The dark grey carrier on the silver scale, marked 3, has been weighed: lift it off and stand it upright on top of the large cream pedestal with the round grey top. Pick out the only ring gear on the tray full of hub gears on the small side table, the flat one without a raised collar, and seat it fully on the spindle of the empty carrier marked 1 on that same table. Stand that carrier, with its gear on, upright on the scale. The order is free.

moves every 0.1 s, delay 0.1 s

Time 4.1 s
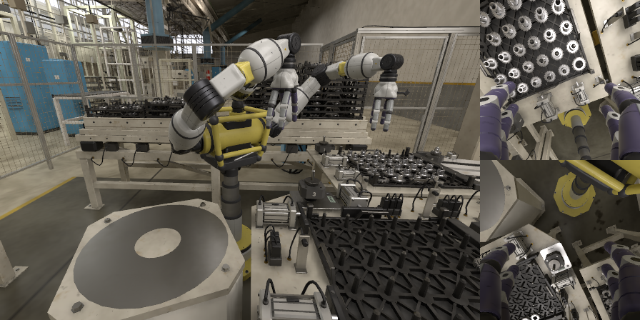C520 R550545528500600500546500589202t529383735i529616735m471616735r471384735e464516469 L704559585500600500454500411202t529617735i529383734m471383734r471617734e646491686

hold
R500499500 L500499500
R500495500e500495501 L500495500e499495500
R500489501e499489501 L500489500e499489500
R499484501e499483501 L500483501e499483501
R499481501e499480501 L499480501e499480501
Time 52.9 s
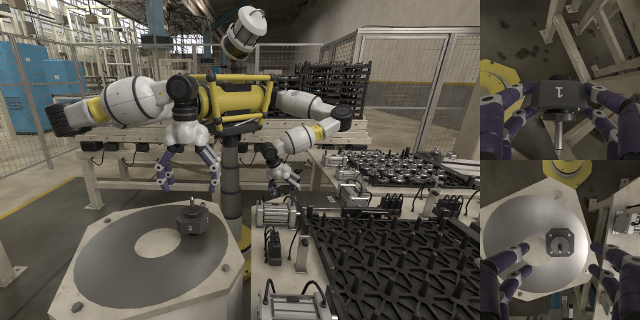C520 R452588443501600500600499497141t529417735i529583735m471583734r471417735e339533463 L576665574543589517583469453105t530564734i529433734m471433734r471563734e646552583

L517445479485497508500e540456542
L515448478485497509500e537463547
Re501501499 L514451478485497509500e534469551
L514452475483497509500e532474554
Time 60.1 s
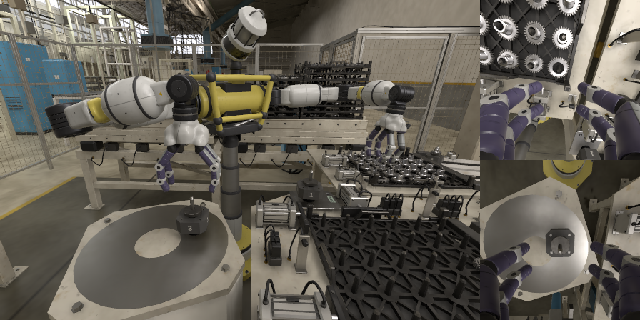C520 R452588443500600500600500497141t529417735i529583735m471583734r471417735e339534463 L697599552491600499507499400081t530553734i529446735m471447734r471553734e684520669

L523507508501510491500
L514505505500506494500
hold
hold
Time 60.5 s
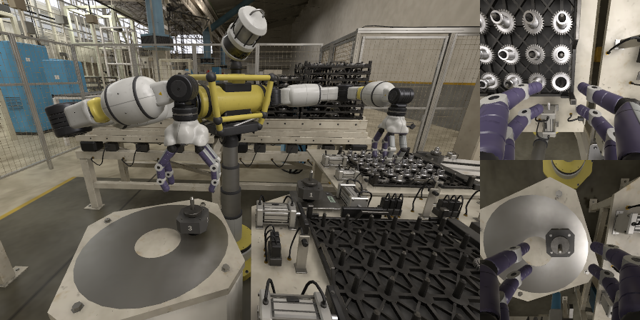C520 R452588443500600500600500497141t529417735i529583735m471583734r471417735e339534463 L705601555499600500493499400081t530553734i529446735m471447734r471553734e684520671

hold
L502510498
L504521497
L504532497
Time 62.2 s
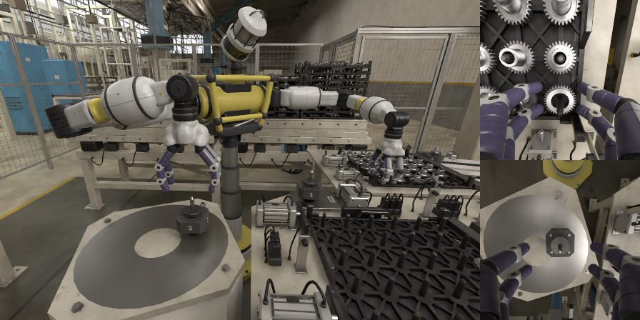C520 R452588443500600500600500497141t529417735i529583735m471583734r471417735e340534463 L708631554501600500494500400081t530553734i529446735m471447734r471553734e685530668

Lt500488500i500512500r500488500
Lt500488500i500512500m500512500r500495500
Lt500499500i500503499m500504499r500496499
L500501500t500494497i500511496m500515496r500484496
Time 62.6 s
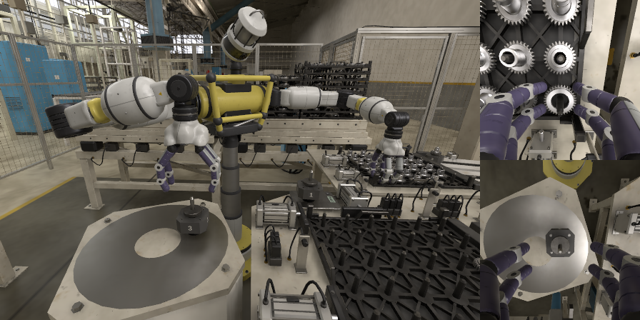C520 R452588443500600500600500497141t529417735i529583735m471583734r471417735e340534463 L708631554501600500494500400055t530539734i529459735m471454735r471547735e685530668

Lt500485494i500523492m500529491r500469491
Lt500478492i500531489m500539487r500460487
L500499500
L500494499t499483494i500527490
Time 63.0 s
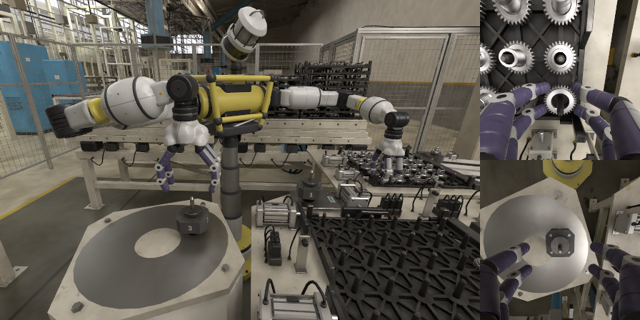C520 R452588443500600500600500497141t529417735i529583735m471583734r471417735e340534463 L708631554500600500494500400044t530535732i529465732m471456734r471546734e685530668

L501487498m500538487r500460487
L501475498
L499466499r500461487
L498453499
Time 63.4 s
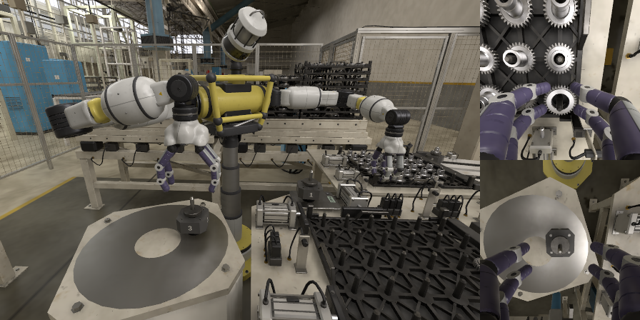C520 R452588443500600500600500497141t529417735i529583735m471583734r471417735e340534463 L708627553501600500494500400043t530535732i529466732m471456734r471546734e685529668

L496446497501500500500
L487446493
L476452489e499481489
L466461484e498480487
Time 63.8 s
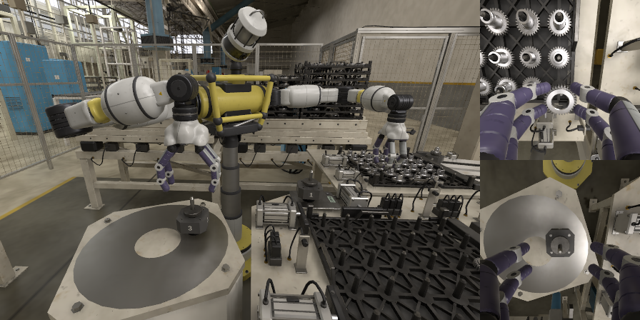C520 R452588443500600500600500497141t529417735i529583735m471583734r471417735e340534463 L706606552501600499494500400043t530535732i529466732m471456734r471546734e684522669

L459470481
L450482479
L447488477
L446493477
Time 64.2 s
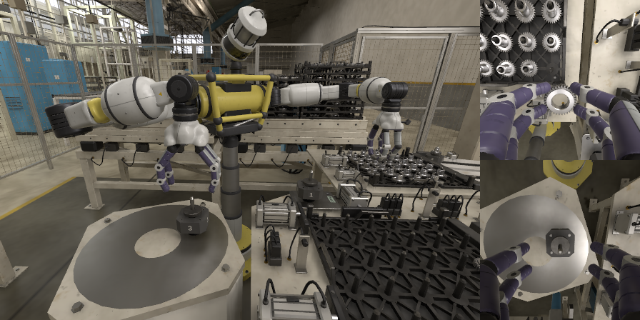C520 R452589443500600500600500497141t529417735i529583735m471583734r471417735e339534463 L689594545502600500494500400043t530535732i529466732m471456734r471546734e684516663

L448494476
L449494476e495492471
L448493478
L447491479
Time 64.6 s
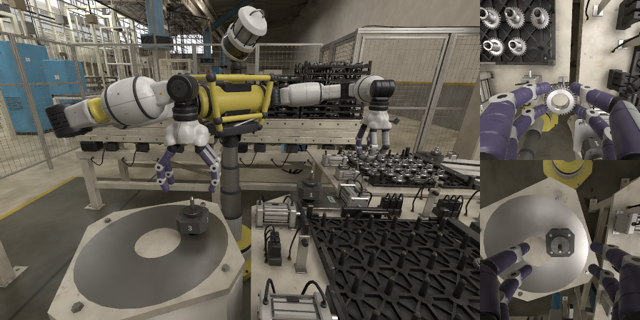C520 R452588443500600500600500497141t529417735i529583735m471583734r471417735e340534463 L667591535502600501494501400043t530535732i529466732m471456734r471546734e682514651

L448491479
L450494478
L448496477e490494466
L447496477t499484495i501525491e488494464
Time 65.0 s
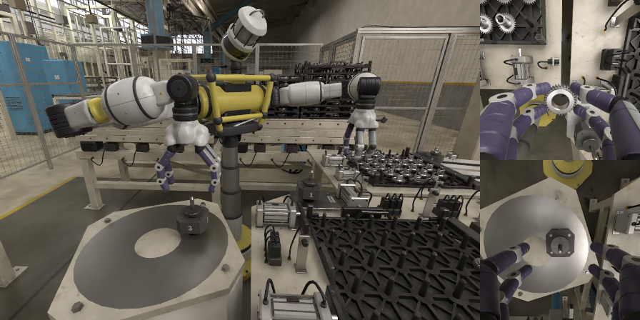C520 R452588443500600500600500497141t529417735i529583735m471583734r471417735e340534463 L646589526502600501494501400043t530535732i529466732m471456734r471546734e679511638

L445494478e487494465
L447494479e486495466
L448493478e484493465
L450495478e483494466
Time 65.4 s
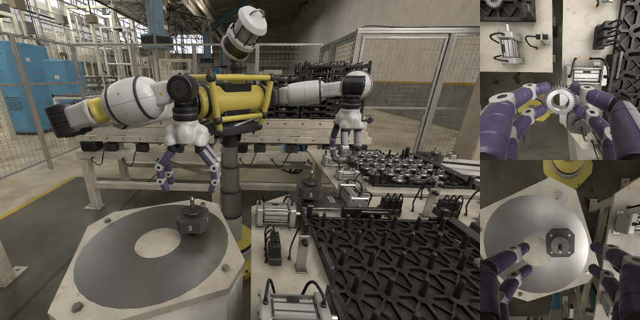C520 R452588443500600500600500497141t529417735i529583735m471583734r471417735e340534463 L623587517502600501494501400043t530535732i529466732m471456734r471546734e673508622

L450498478e481495465
L450500477
L451499476
L453499479
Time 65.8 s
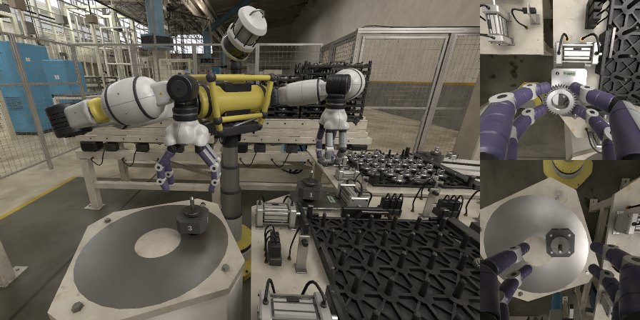C520 R452588443500600500600500497141t529417735i529583735m471583734r471417735e340534463 L602586508502600501494502400043t530534732i529466732m471456734r471546734e664506606

L458499483
L469499488
L479499492
L490499496
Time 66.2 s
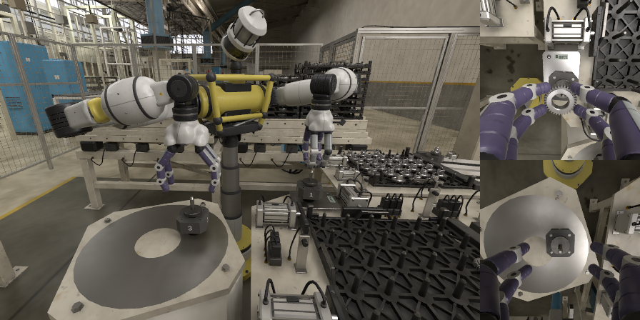C520 R452588443500600500600500497141t529417735i529583735m471583734r471417735e340534463 L584586500502600502494502400043t530534732i529466732m471456734r471546734e654505592

hold
hold
hold
L505505499
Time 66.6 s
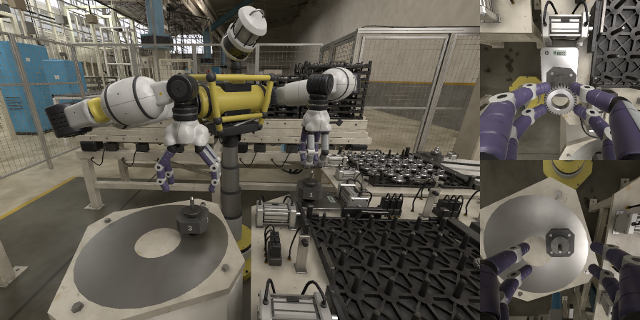C520 R452588443500600500600500497141t529417735i529583735m471583734r471417735e339534463 L581586499501600501494501400043t530534732i529466732m471456734r471546734e653505591

L508512498t499485495i501525491m501538487r501461487
L508520498
L504524498499500501500
L501526499i501525491m501538486r501460486
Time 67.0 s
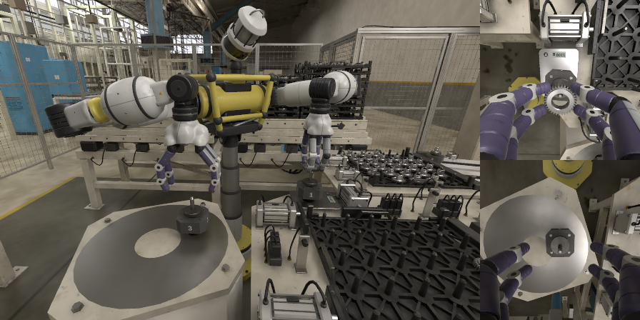C520 R452588443500600500600500497141t529417735i529583735m471583734r471417735e339534463 L584591498501600501494501400043t530535732i529466732m471456734r471546734e655508591

L501525500i501525491m501538486r501460486e502511500
L502521500i501525492m501538487r501460487e502507501
L501517501i501525491m501537487r501460486
L501512501i501525491m501537487r501460486
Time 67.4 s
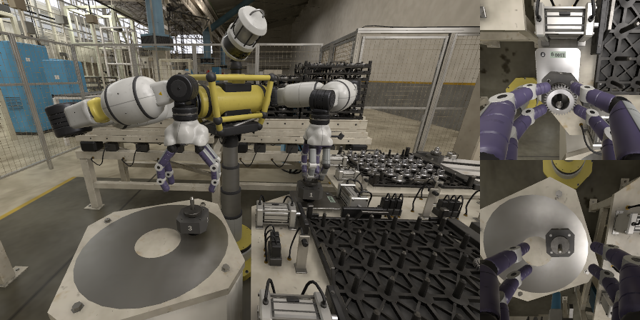C520 R452588443500600500600500497141t529417735i529583735m471583734r471417735e339534463 L584603498500600501494501400043t530535732i529466732m471456734r471546734e655513591

L500507501i501525491m501538487r501460486
L500502501i501525492m501537488r501461487
Li501525492m501537488r501461487
Li501525492m501537488r501460487
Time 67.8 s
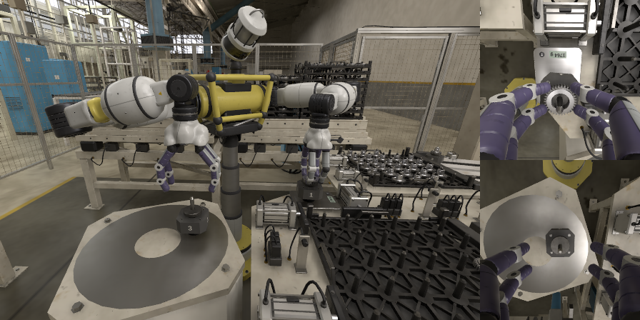C520 R452588443500600500600500497141t529417735i529583735m471583734r471417735e339534463 L585606498500600500494500400043t530534732i529466732m471456734r471546734e656515592

Li501525492m501537488r501460487
L500504500t499489496i501519494m501529491r501470491
L500503500t500496499i500507498m500510498r500489498
L500502500t500501500i500499500m500499500r500501500
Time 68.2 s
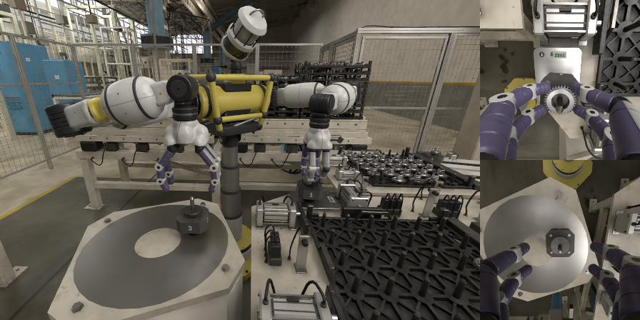C520 R452588443500600500600500497141t529417735i529583735m471583734r471417735e339534463 L585606498500600500494500400043t530534732i529466732m471456734r471546734e656515592

L500501500t500503500i500497500m500497500r500503500
L500498500t500505500i500496500m500496500r500505500
L500491501t499522501i500477501m500484500r500517500
L500482500t499525502i500472502m500481500r500518500
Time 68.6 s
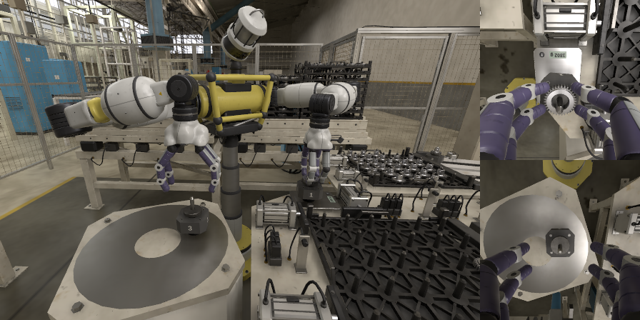C520 R452588443500600500600500497141t529417735i529583735m471583734r471417735e339534463 L585606498500600500494500400049t531538732i529463732m471452734r471549734e656515592

L500473500t499517501i500480501m500489500r500509500
L500467500t499505501i500494501m500499500r500499500
L500459500
L499454499
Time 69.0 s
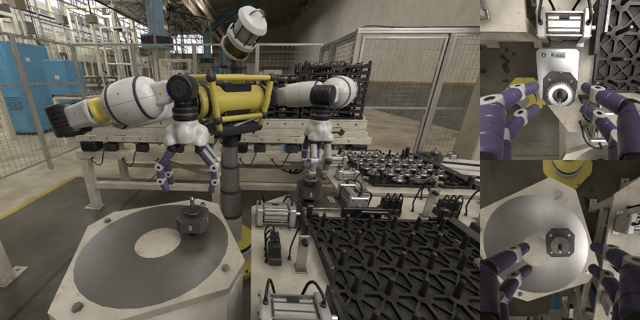C520 R452588443500600500600500497141t529417735i529583735m471583734r471417735e339534463 L585595498500600499494499400096t530560734i529439734m471438734r471563734e656510593

L499455499
L499459499r500499500
L500466501
L500472501
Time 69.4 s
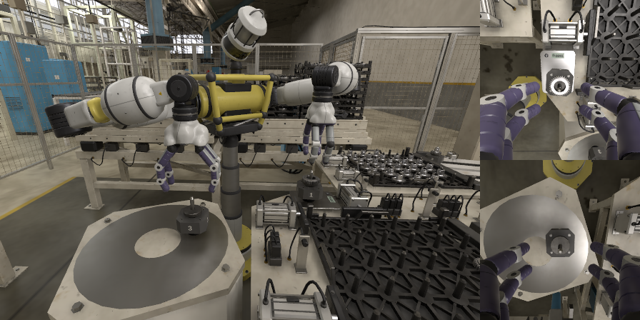C520 R452588443500600500600500497141t529417735i529583735m471583734r471417735e339534463 L584577498500600499494499400094t529560734i529440734m471440734r471560734e654501593

L501484501
hold
hold
hold
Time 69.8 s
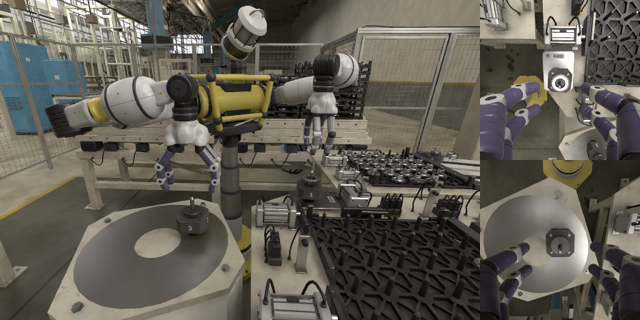C520 R452588443500600500600500497141t529417735i529583735m471583734r471417735e339534463 L585569498500600500494500400094t529560734i529440734m471440734r471560734e653498594

hold
hold
hold
hold
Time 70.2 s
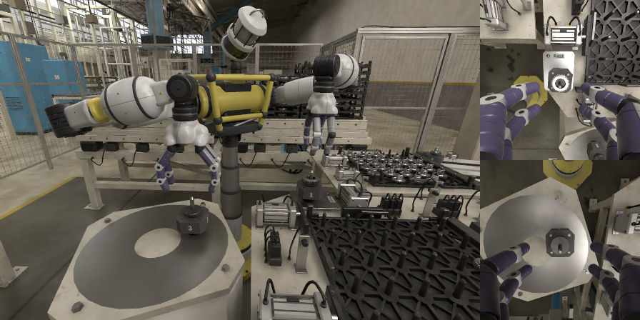C520 R452588443500600500600500497141t529417735i529583735m471583734r471417735e339534463 L585569498500600500494500400094t529560734i529440734m471440734r471560734e653498593

hold
hold
hold
hold
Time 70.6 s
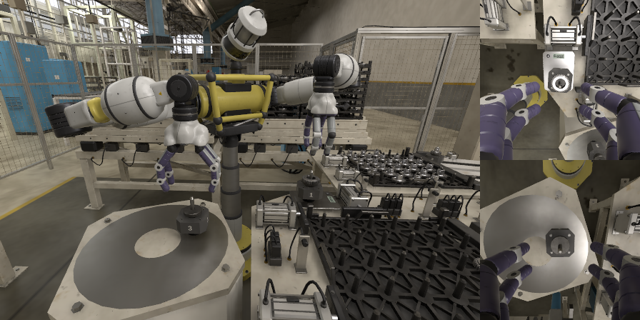C520 R452588443500600500600500497141t529417735i529583735m471583734r471417735e339534463 L585569498500600500494500400094t529560734i529440734m471440734r471560734e653498593

done
